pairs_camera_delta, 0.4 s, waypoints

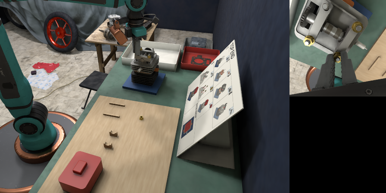R -37 -201 1006, 0 77 63, 43 57 -70, 12. Camera 1442, 0 -77 -63

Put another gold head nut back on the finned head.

position x=+0 y=+0 z=+0 rotation rx=+0.0 ry=+0.0 rz=+0.1 grip=+15
